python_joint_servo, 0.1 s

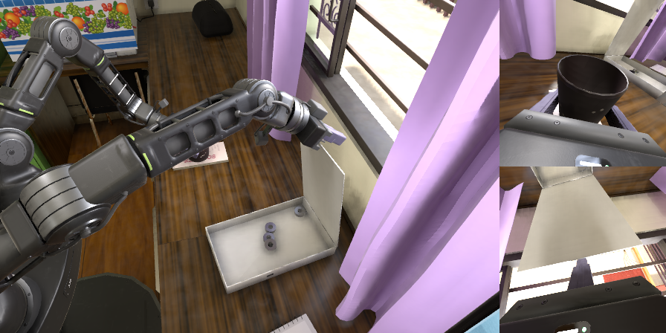R joints -18 55 11 43 -50 42 29, 834 1 1126, 79 11 -60, -14 99 0, 0. L joints 42 37 -11 110 89 57 20, 538 383 824, 79 -45 -42, -50 -87 0, 87. Torso joints 531. Camera 505 -502 1623, 16 67 -72, 97 -23 1
right.servo_j([-0.312, 0.968, 0.195, 0.745, -0.870, 0.734, 0.499])
right.gripper.move(0.000)
left.servo_j([0.728, 0.643, -0.189, 1.915, 1.551, 1.002, 0.357])
left.gripper.move(0.087)
torso.move(0.531)

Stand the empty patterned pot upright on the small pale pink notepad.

right.servo_j([-0.312, 0.937, 0.184, 0.802, -0.878, 0.714, 0.526])
right.gripper.move(0.001)
left.servo_j([0.728, 0.643, -0.189, 1.916, 1.550, 1.002, 0.359])
left.gripper.move(0.077)
